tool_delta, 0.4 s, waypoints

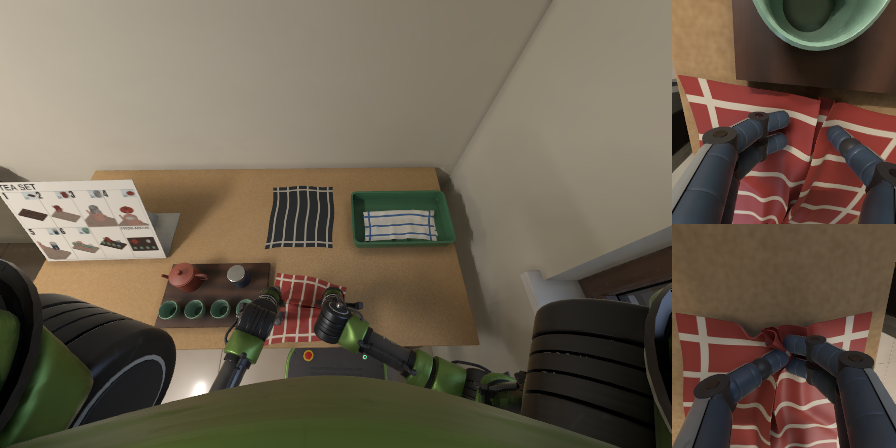R -9 880 160, 0 100 -5, 1 -5 -100, 0, tips 0 -4 141, 12 8 144, -12 7 144. L -188 878 161, 0 100 -3, -1 3 100, 36, tips 0 49 145, 12 -4 145, -12 -3 145. Base. Camera 1655, 0 87 49, 100 0 0

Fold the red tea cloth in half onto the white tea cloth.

R500500501500500500500t500519489i500483492m500484492 L500498504502500500482t500483500i500500502m500501502 B500500500
